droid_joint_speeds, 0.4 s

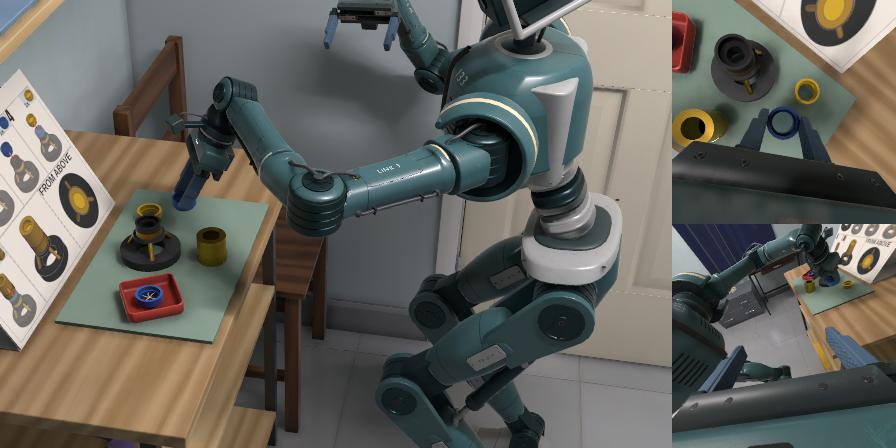R joints 46 31 -8 119 -69 92 -15, 362 -96 223, -8 92 -38, 99 4 -11, 110. L joints 89 53 -82 100 -117 92 78, 552 313 71, 40 26 -88, 55 -84 0, 42. Torso joints 260. Base. Camera -174 1726 1090, 25 -79 -56, -95 -31 2

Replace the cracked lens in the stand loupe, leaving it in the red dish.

[0.00, 0.00, 0.00, 0.00, 0.00, 0.00, 0.00, 0.00, 0.07, 0.04, 0.05, -0.04, 0.08, 0.03, -0.19, 0.70, 0.000, 0.000, 0.000, 0.000]
